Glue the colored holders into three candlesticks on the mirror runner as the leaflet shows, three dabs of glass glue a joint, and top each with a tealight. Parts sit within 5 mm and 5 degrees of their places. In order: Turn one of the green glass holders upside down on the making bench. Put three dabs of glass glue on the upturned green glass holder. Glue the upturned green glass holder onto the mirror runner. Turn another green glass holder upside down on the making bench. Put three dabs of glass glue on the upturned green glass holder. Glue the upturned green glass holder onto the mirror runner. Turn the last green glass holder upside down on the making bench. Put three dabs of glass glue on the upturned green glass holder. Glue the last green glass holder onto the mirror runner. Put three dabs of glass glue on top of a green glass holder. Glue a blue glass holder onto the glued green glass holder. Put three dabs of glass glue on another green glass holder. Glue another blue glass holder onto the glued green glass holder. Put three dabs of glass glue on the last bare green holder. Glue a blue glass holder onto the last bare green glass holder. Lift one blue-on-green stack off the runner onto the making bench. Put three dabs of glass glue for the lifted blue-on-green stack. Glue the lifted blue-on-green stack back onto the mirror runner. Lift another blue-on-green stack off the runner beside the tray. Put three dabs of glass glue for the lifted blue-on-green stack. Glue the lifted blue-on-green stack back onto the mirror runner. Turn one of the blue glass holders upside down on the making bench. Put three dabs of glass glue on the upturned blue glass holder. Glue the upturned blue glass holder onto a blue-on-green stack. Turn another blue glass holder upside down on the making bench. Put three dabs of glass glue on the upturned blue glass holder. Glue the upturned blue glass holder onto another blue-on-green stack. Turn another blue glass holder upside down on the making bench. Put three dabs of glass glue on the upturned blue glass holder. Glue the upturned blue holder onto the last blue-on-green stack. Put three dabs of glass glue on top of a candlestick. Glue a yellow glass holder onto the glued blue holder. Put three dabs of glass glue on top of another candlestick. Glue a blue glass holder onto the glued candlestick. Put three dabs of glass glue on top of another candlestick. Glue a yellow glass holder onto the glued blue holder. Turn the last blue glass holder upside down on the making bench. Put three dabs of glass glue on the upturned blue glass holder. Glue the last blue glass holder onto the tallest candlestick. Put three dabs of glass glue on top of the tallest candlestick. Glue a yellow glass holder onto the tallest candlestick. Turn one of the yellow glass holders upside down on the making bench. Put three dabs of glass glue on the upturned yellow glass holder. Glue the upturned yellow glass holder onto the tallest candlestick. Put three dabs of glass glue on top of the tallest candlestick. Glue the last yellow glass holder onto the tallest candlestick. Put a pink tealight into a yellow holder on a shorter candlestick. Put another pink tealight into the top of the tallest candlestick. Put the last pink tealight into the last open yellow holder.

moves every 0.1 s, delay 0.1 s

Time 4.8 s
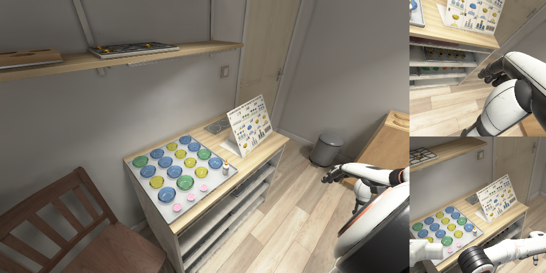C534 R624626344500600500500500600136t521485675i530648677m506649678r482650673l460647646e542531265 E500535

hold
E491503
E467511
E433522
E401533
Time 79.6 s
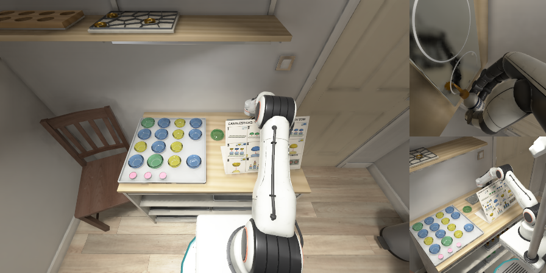C549 R620690442580553472518523596026t521539677i534585679m509588677r485560582l469559575e553581348 E500550

hold
hold
R500495499t502512498i499493498m499495499
R500491499t502511498m500496499
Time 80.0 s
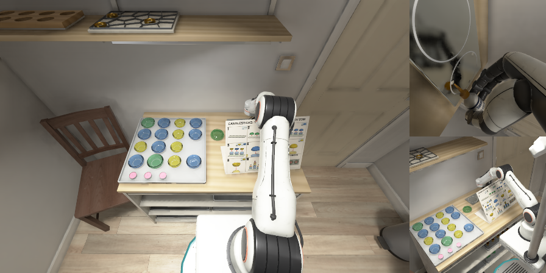C549 R620690442580553472518523596026t521539677i534585679m509589678r486561580l469560572e553581348 E500550

R499485499t501510498i499494498m500497499
R498482499t501509498
R493480501498499500500
R487482501495497499500t501508498r500500501l501499501
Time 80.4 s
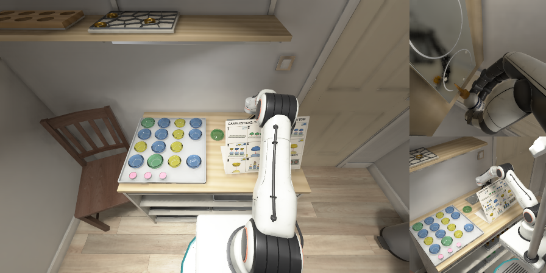C549 R620685442580553472518523596027t522539677i534586679m509589678r486561580l469560572e552577346 E500550

R478487503492495498500i499495499m500498499
R470493503490493498500r500499502l501499502
R463497504488491498500
R460499503486491498500
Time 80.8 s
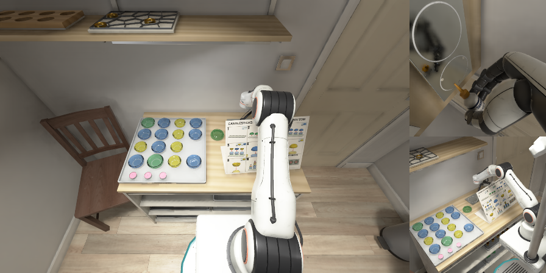C549 R611679444583548473511533594027t522539677i534586679m509589678r486560581l469559574e548575346 E500550

R458500503486491498500t501507499r500500501
R458500502486490498500
R458501500486490498500
R458501497486491498500
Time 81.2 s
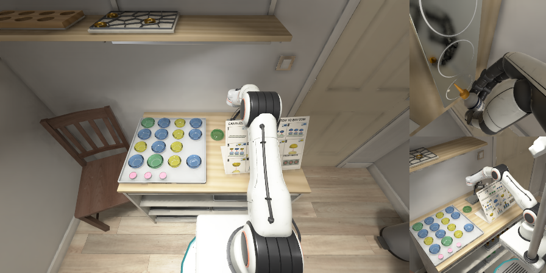C549 R593679446589540477499552585028t522538677i534586679m509589678r486560583l469558575e539576347 E500550

R457500496486491498500
R457499495486490499500
R456500493485490499500
R457500490486491499500
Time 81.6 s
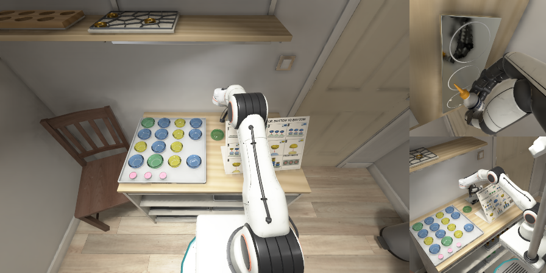C549 R575679445593532484488569571027t522538677i534586679m509589678r486560583l469558575e531578347 E500550

R456500487486492499500
R457498484485492498500l501499501
R458499482485492498500
R457499481485492499500
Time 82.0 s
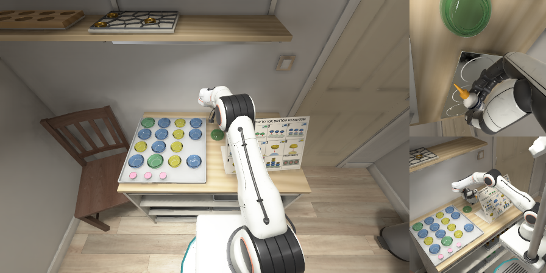C549 R556679440596527491482583552027t522538677i534586679m509589678r486560583l469558575e522579346 E500550

R458498479485492499500
R460497476485492498500
R462497473485493497500
R463496471485493497500
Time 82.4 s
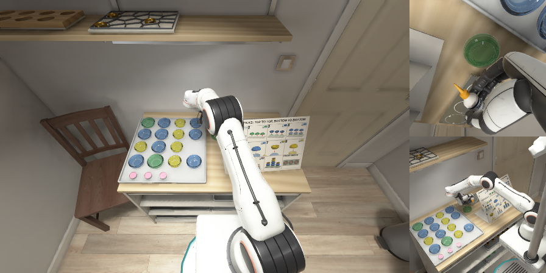C549 R537678432597523499478593528027t522538677i534586679m509589678r486560583l470557575e513579343 E500550

R464496469485493497500
R466495468485494496500
R469495465485494496500
R470494463485493495500
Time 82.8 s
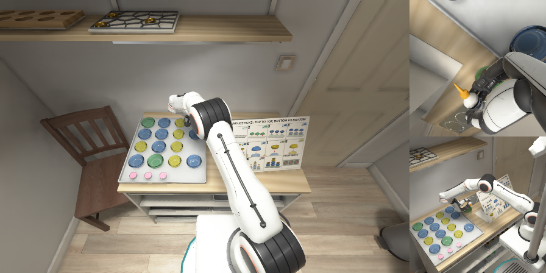C549 R520677420598519507481598504027t522538677i534586679m509589678r486560583l470557575e504579339 E500550

R472493463486493495500
R473493463486493494500
R476492464487493494500
R480492464487493493500
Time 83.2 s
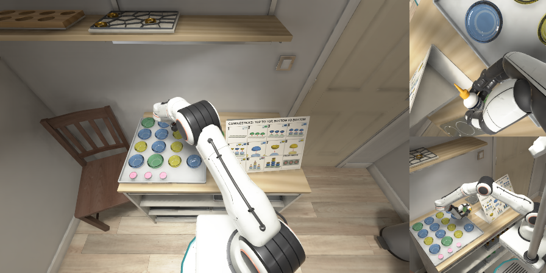C549 R507674404598514516489597480027t522538677i534586679m509589678r486560583l470557575e496577334 E500550

R483492464487492493500
R485493466488491493500
R487494468488491492500
R490494470489490492500
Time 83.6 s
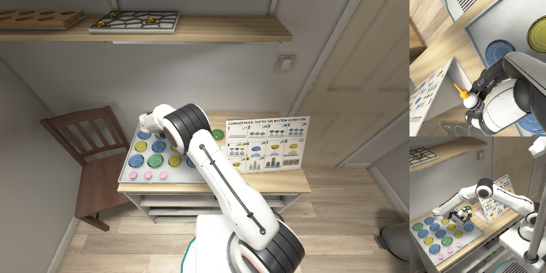C549 R498671390596509528503592461027t522538677i534586679m509589678r486560583l470557575e489574327 E500550

R492495473489489492500
R494495476489489493500
R496496479490490493500
R497496479490489493500
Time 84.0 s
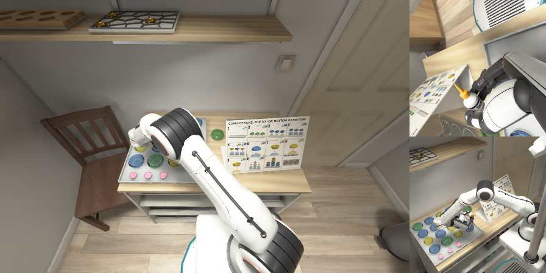C549 R494669380590505543521583448027t522538677i534586679m509589678r486560583l470557575e484572320 E500550

R498498481490488493500
R498499482491488493500
R498499484491488493500
R498499486490488493500
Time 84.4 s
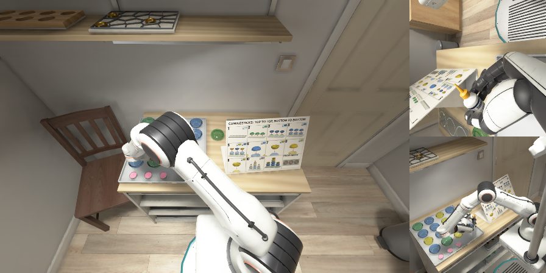C549 R491668372581504559539571441027t522538677i534586679m509589678r486560583l470557575e480570314 E500550

R499500487490488493500
R500501488491488494500
R500501488491487494500
R500502489490488494500
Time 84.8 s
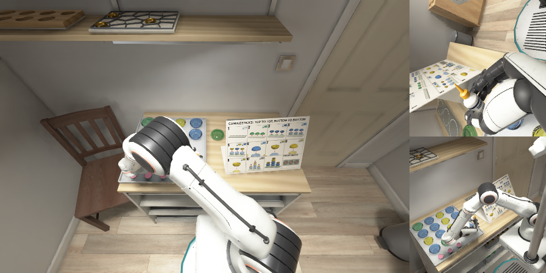C549 R490669367568506573557557441027t522538677i534586679m509589678r486560583l470557575e478567308 E500550

R499503490490488493500
R499503491491488493500
R500504491490488493500
R500504491490488494500
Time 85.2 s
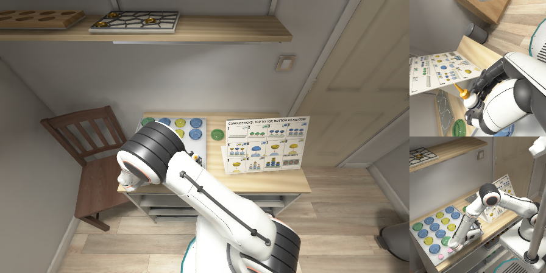C549 R488671364554512584574542447027t522538677i534586679m509589678r486560583l470557575e476566303 E500550

R500505492490488494500
R500505491491488493500
R500505491490488493500
R501505490490488493500
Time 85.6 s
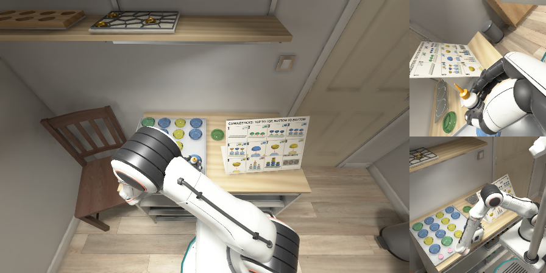C549 R487674361539520590586526457027t522538677i534586679m509589678r486560583l470557575e474564298 E500550

R501506491490488493500
R501507491490488492500
R502508492491490493500
R502509493492491494500
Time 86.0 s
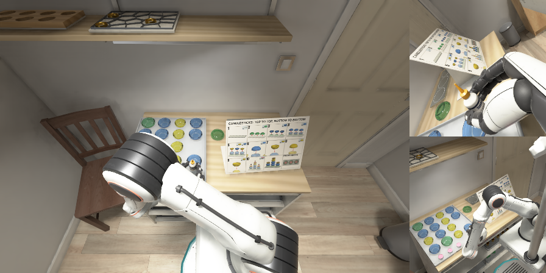C549 R486677357524530592595510472027t522538677i534586679m509589678r486560583l470557575e474563293 E500550

R501511495494493495500
R501513497496495497500
R501516499
R501517501
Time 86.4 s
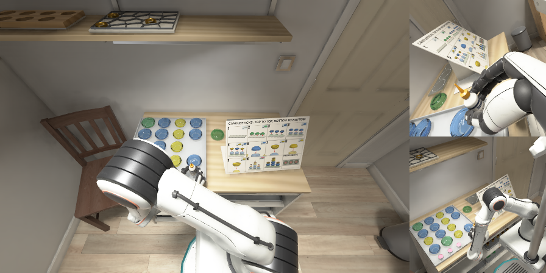C549 R486683355516537591598501482027t522538677i534586679m509589678r486560583l470557575e472564291 E500550

R501515501
R502512501
R501507500
R500504500
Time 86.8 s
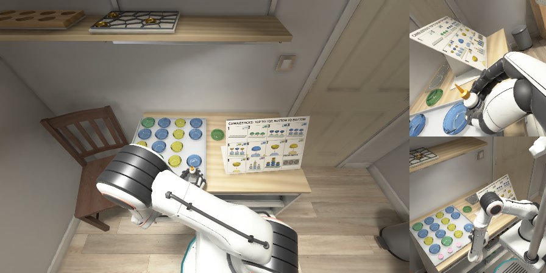C549 R486689355516537591598500482027t522538677i534586679m509589678r486560583l470557575e468570292 E500550

hold
hold
hold
hold
hold
